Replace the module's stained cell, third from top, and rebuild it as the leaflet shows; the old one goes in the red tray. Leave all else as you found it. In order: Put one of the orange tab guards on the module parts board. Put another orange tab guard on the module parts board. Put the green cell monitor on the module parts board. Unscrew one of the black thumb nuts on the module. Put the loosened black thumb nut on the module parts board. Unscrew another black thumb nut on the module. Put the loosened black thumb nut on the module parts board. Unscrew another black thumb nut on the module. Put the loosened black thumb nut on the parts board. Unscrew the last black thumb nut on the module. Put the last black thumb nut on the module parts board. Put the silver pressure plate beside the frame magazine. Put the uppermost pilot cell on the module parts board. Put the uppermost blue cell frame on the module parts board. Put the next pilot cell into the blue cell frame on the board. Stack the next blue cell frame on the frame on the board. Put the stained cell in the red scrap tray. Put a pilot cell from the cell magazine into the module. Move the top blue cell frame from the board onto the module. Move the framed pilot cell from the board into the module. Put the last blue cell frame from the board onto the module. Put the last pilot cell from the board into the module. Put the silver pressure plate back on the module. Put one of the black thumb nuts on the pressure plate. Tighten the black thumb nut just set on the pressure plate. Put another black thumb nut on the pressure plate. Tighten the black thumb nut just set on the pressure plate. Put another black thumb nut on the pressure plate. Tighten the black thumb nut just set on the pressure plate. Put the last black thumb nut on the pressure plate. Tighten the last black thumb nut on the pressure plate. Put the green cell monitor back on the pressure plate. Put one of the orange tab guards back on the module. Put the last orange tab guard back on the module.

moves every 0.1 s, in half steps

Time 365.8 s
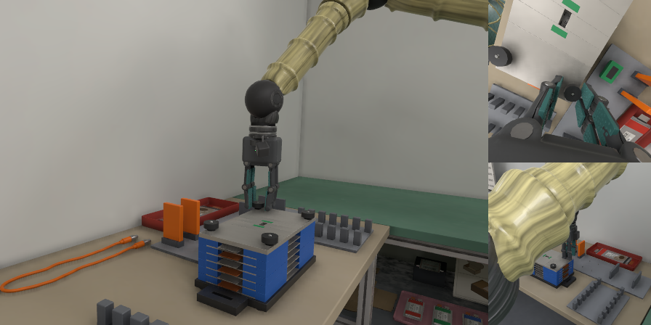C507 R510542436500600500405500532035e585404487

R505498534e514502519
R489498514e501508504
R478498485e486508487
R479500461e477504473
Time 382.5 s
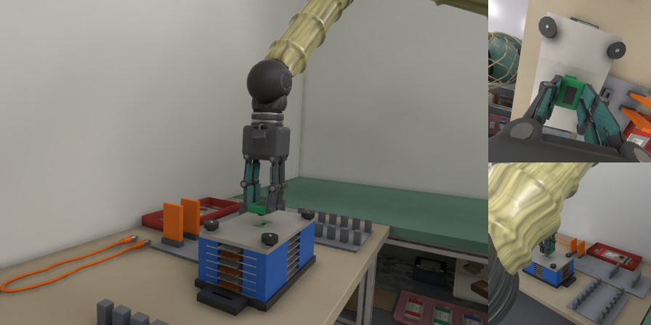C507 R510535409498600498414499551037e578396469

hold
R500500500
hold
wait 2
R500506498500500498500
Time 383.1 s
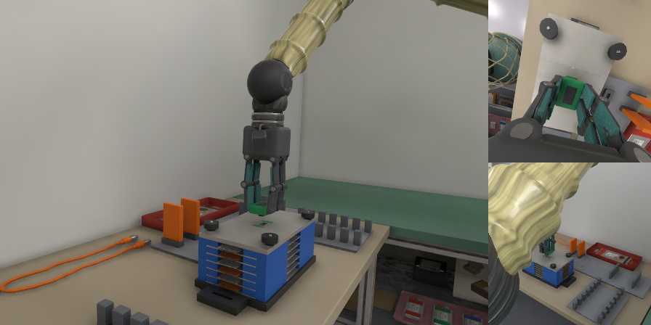C507 R511536409498600498414500551037e578396469

R501514496
R501520496
R500520498
R500518500
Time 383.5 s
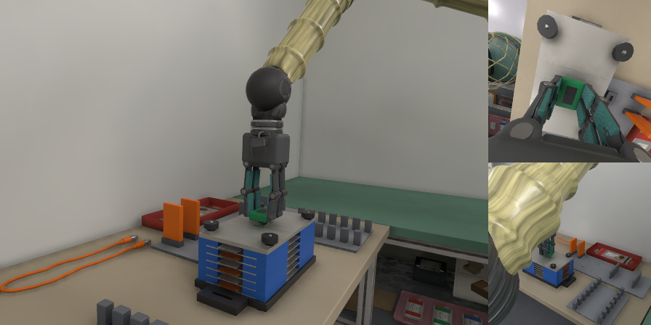C507 R511539408499600498414500551037e576399467

R500512500
R500506498
hold
hold
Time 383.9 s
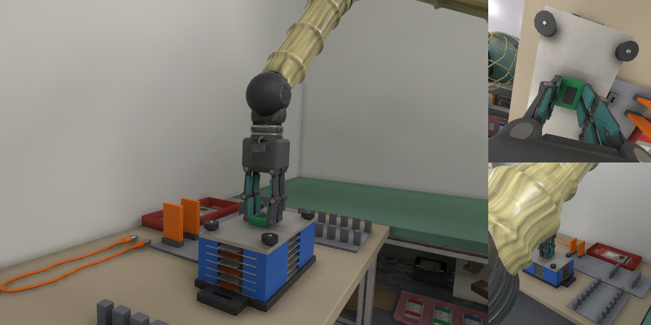C507 R511541408499600498414500551037e575400467

R500506500
R500512500
R500516500
R500522498
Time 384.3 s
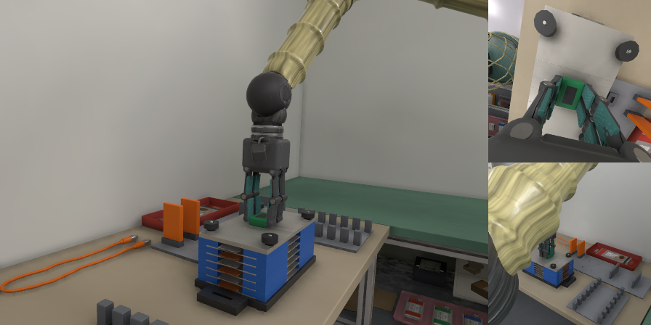C507 R511541408499600498414500551037e575400467

hold
hold
R500508498
R500496498
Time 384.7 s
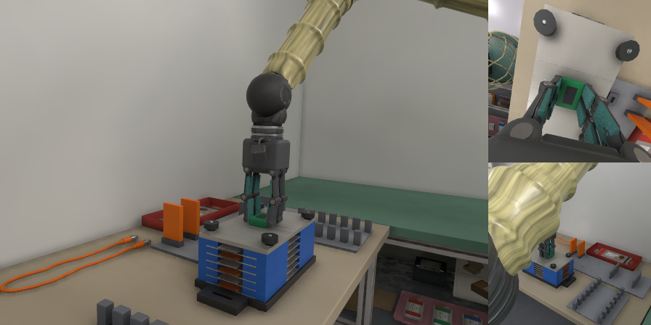C507 R511542408499600498414500551037e575400466

R500494498
hold
hold
R502498498500500500500
hold
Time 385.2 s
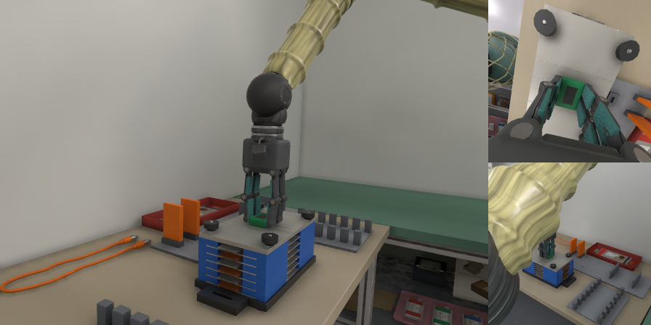C507 R511542408499600498414500551037e575399466

hold
hold
R500498500
hold
hold
hold
R500500500
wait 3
R500500500500500500523
hold
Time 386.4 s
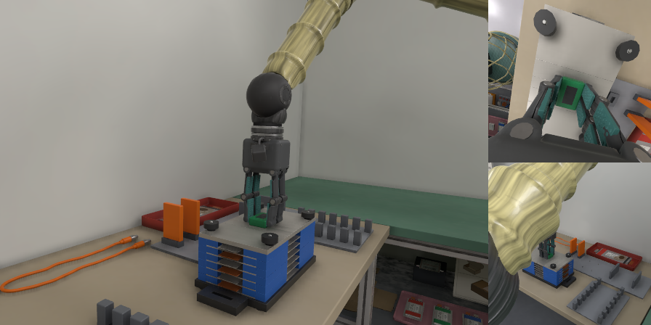C507 R511542408499600498414500551038e575399466

hold
hold
R500498498
R500488498
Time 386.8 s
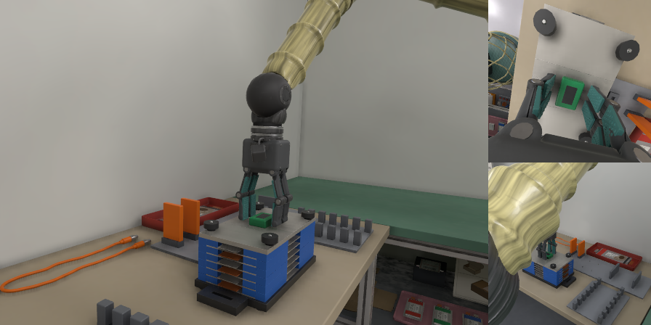C507 R511542408499600498414500551060e575399466

R498474498
R494468501
R487468505
R466472518500500498500
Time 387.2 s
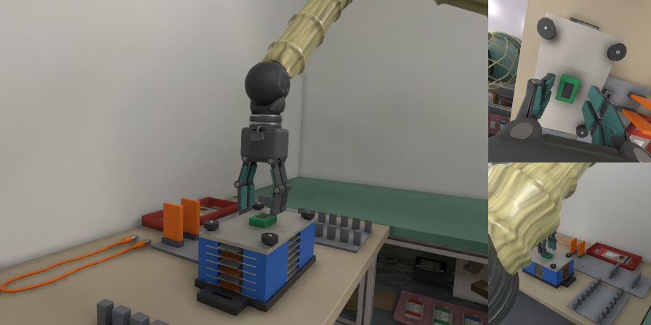C507 R509535409499600498414500551060e577396467

R445478528500500498520e498522518
R425490538e491536514
R413500546e482546507
R407504546502502500500e477554501
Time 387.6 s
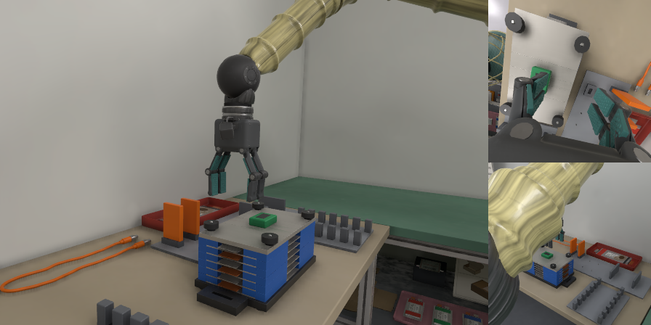C507 R494532417500600498414501551080e575403470

R407508546
R407512546
R409512547502500500500
R416514542
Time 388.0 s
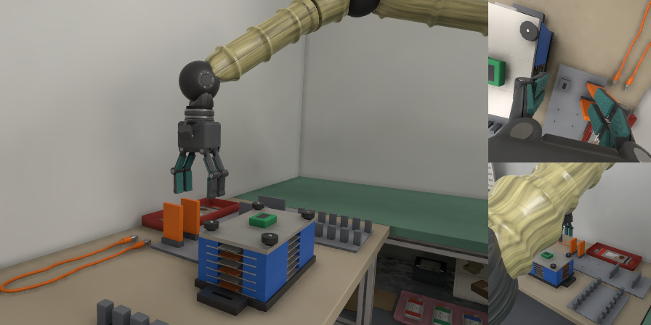C507 R474534427501600499415502552080e569416468

R423514537502502502500e476560479
R437512530e479554481
R452510525e483542482
R468506516504500503500e485528483
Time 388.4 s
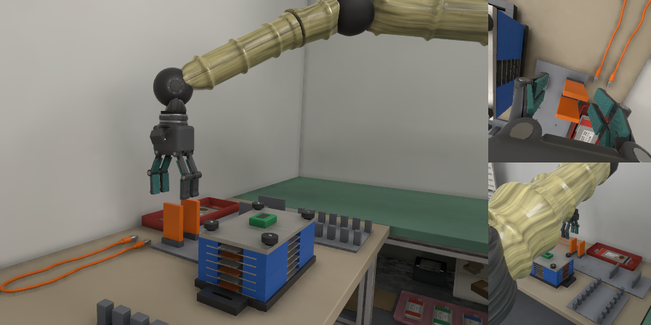C507 R459537434501600499415502553080e564429463

R480504508
hold
R498500500
R500500500
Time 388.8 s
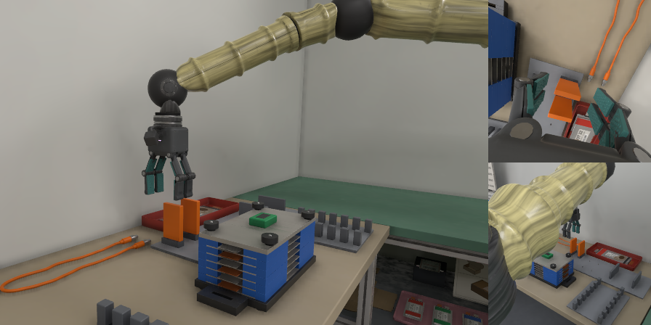C507 R457538435500600500415500553080e563431462

R500500500500500500500
hold
hold
R500508500
R500518500500502500500
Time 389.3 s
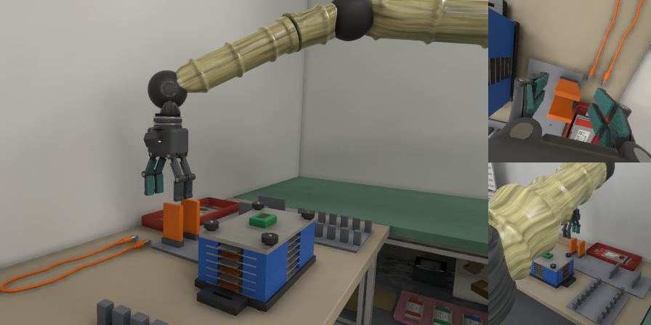C507 R457538435500600500415500553080e563431462

R500534498
R500542500
R502544500
R502538500
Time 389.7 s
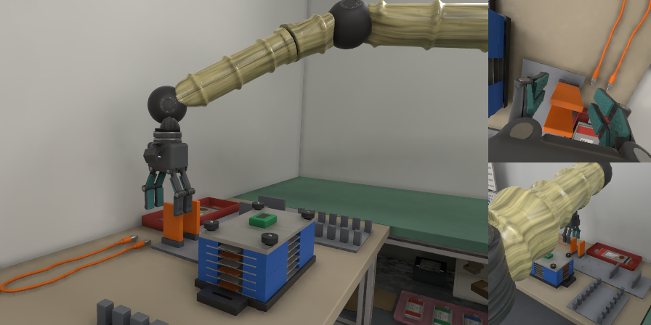C507 R457547435501600500416501554080e562437460

R500528498
R498516498
hold
R502502498
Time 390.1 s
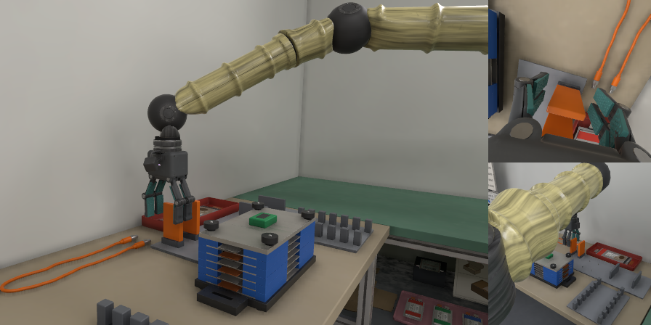C507 R457551435500600500416500554080e561440459

R502500500500500500466
hold
hold
hold
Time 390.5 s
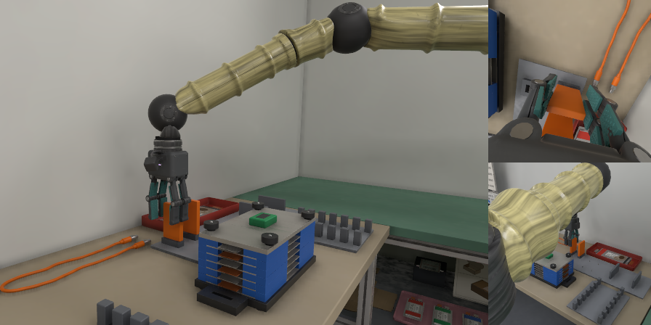C507 R457551435500600500416500554055e562439459

hold
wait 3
R500488498
R500478498
R503466495
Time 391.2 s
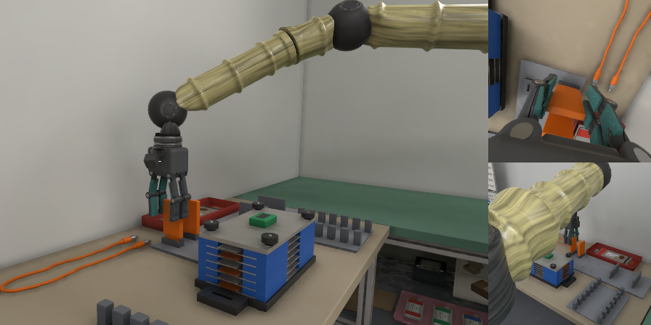C507 R457548435500600500416500553055e562438460

R507456485
R515444466e509454506
R525440450
R531438437
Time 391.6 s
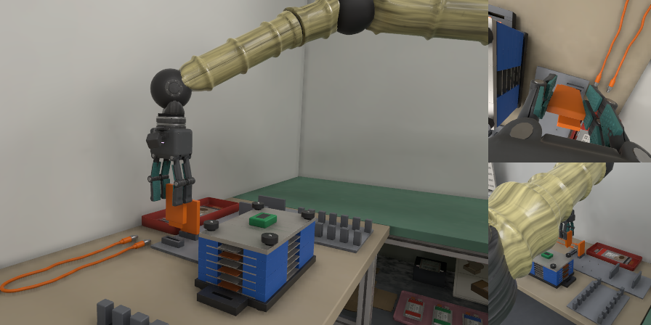C507 R461537427500600500415500553055e564428460

R535438428
R536440424500498500500
R537442420
R537448418e508450479
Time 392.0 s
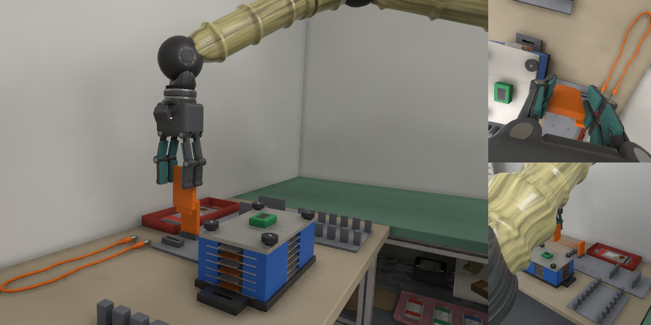C507 R469524410499600500415499553055e566412457

R540454416
R540466416498498498500
R540476412
R541490410
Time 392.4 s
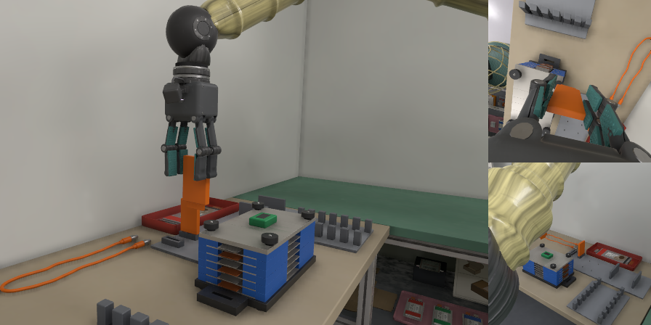C507 R477518394500600500415500552055e567403450

R540506416e495486462
R535526428e491502465
R528544442500498500500e486514467
R521564455e482528470
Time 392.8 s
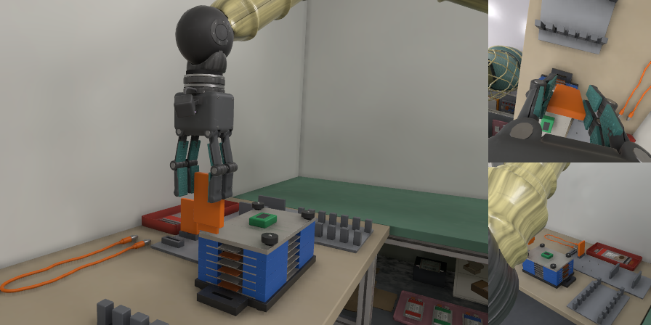C507 R485525376500600500414500551055e565403441

R517576465e481538474
R517576475
R515562487
R513546498
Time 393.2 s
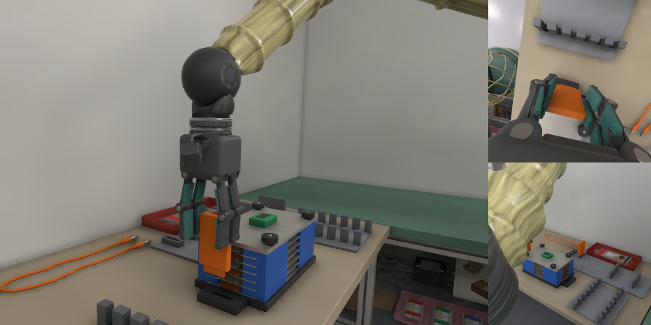C507 R489540372500600500414500551055e561410436

R513534509
R510522512
R508514512
R505506507
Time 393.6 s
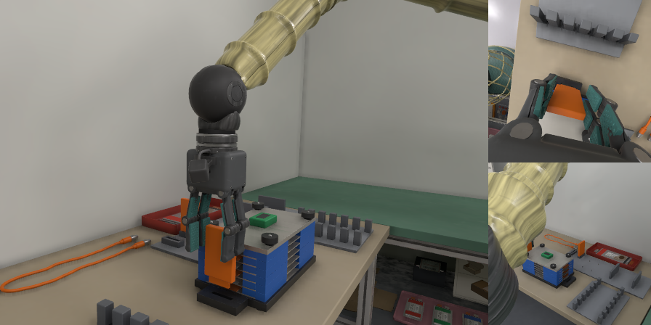C507 R490544374500600500414500551055e561412437

hold
hold
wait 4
R504508503
R505518505
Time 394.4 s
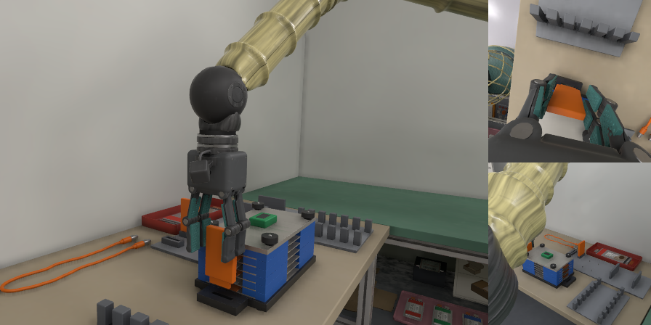C507 R490545374500600500414500551055e561413437

R503524505
R502522502
R502518500e495518505
R500512498e497514505
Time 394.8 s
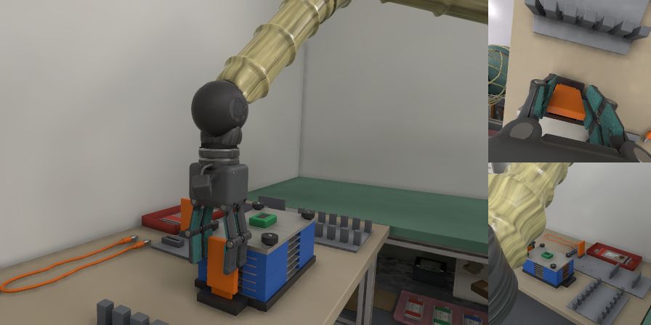C507 R491550375500600500414500551055e560416437

R500508500e498506500
hold
hold
hold
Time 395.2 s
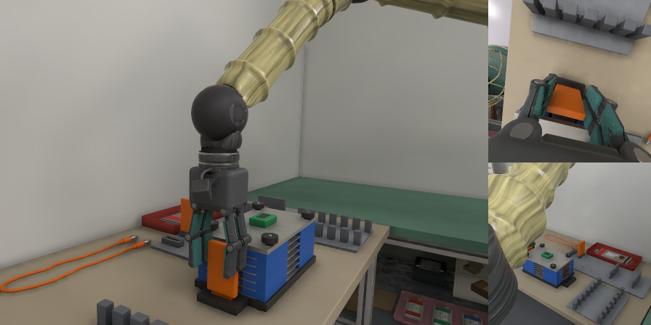C507 R491551375500600500414500551055e560417437

R500502500
R500508500
R500512500
R500514498
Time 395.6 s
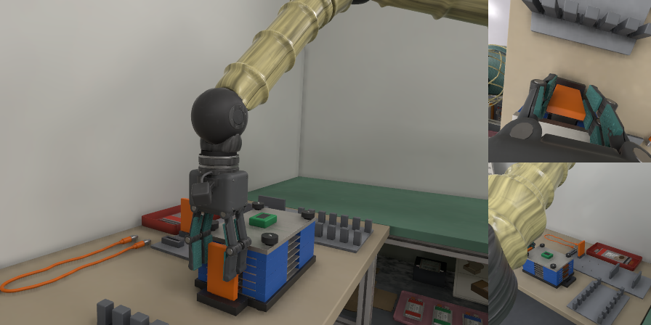C507 R491553375500600500414500551055e559418437

R500516500
R500518500
R500518500
hold
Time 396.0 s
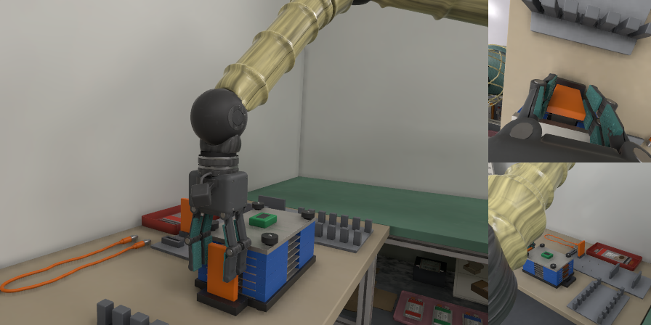C507 R491553375501600500414500551055e559418437

hold
R500506500
R500496500
R500494500
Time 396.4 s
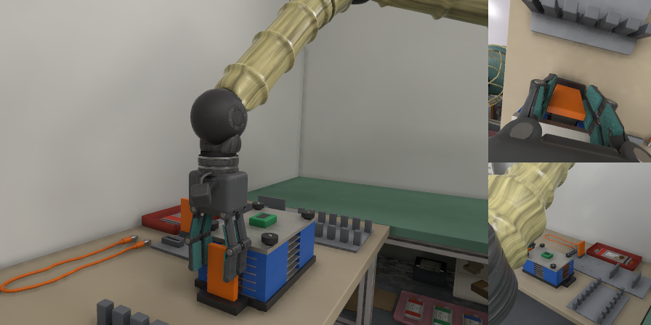C507 R491553375501600500414500551055e559418437

hold
hold
R502498500
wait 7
R500498500500500500525
hold
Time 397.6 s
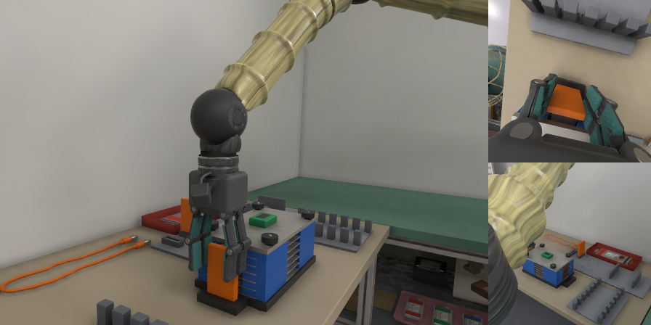C507 R491553375501600500414501551056e559418437

hold
hold
R502498500
R500486500
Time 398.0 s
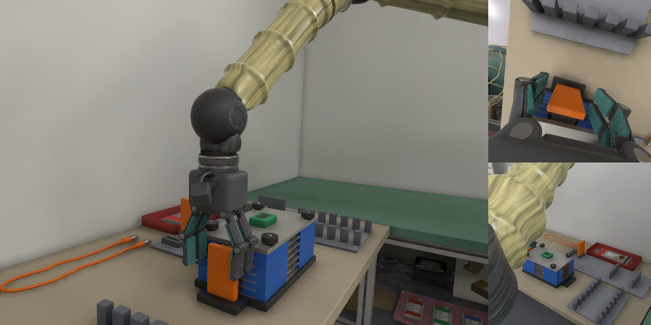C507 R491553375501600500414500551080e559417437

R500470498
R500452498
R500442500
R497440504
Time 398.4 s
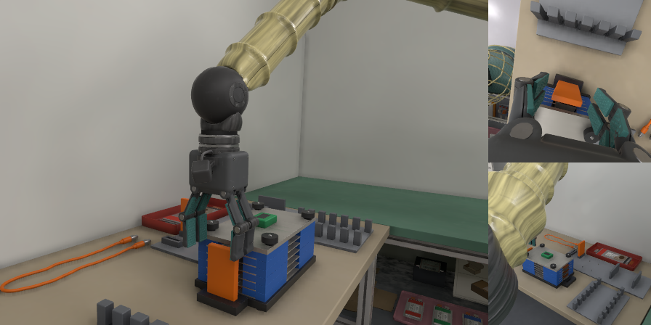C507 R491545375500600500414500551080e562411438

R498448510e514470519
R494460521e513482527
R490474537
R481484562
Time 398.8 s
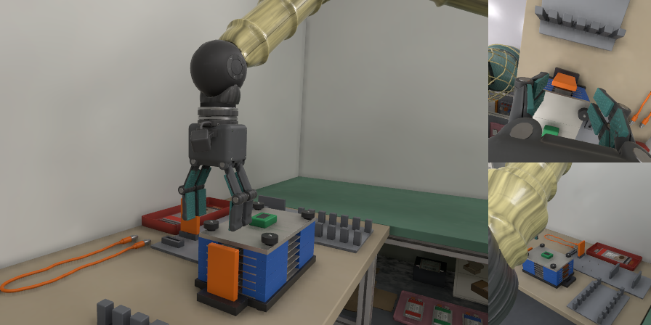C507 R490535379500600500414500551080e564406443

R477492585
R473498601
R472500607e513520566
R470502606500502500500
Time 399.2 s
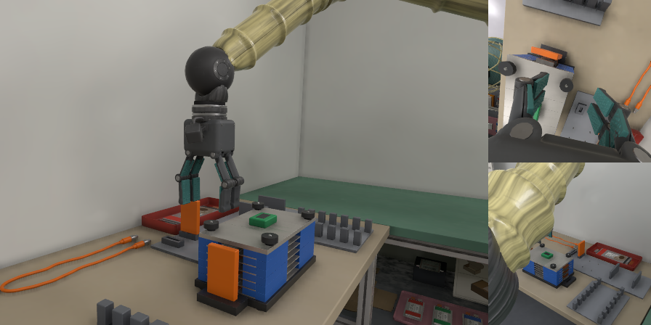C507 R485533398501600500414500551080e567408455

R470506606
R471506604
R471506604e514528552
R472508605
